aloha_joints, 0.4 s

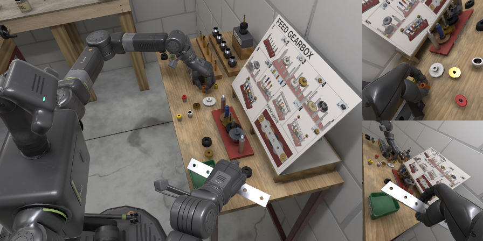R joints 105 58 -81 118 -96 44 -162, 508 -106 138, 25 28 -93, 62 69 37, 26, tips 15 25 124, 24 66 126, 6 67 125, -10 43 56, -22 42 51. L joints 109 74 -97 95 97 -56 -6, 542 390 30, 0 0 -100, -91 42 0, 7, tips 16 -35 124, 24 -57 126, 6 -58 125, -10 -43 57, -21 -42 52. Torso joints 184. Base. Camera 404 -448 782, 2 67 -74, 98 -14 -10
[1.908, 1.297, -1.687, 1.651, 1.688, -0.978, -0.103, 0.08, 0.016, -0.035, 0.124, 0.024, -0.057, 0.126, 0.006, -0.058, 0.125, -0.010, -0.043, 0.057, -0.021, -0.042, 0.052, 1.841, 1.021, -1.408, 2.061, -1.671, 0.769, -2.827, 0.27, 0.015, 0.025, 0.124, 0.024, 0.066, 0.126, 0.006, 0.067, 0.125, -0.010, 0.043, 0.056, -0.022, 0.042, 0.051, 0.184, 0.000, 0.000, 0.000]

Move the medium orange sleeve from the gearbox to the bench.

[1.903, 1.297, -1.688, 1.649, 1.687, -0.971, -0.106, 0.00, 0.017, -0.043, 0.122, 0.023, -0.053, 0.124, 0.005, -0.054, 0.123, -0.010, -0.043, 0.056, -0.021, -0.042, 0.051, 1.842, 1.021, -1.408, 2.061, -1.670, 0.769, -2.827, 0.12, 0.018, 0.050, 0.116, 0.023, 0.054, 0.123, 0.006, 0.057, 0.122, -0.010, 0.043, 0.056, -0.021, 0.042, 0.051, 0.184, 0.000, 0.000, 0.000]
